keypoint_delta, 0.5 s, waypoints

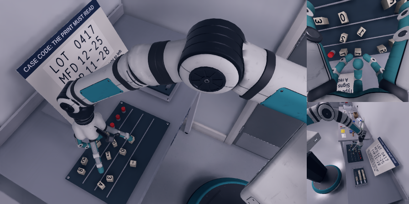R -194 804 367, 7 100 -6, -100 7 3, 92, tips 0 -119 127, 112 -36 129, 13 18 146, 13 -17 94, -21 -7 146. Base. Camera 849, 0 83 55, 100 0 0

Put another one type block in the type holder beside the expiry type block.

R499516500505499500496499501t500500500i500500500m499499501r500500501l500501500 B500500500
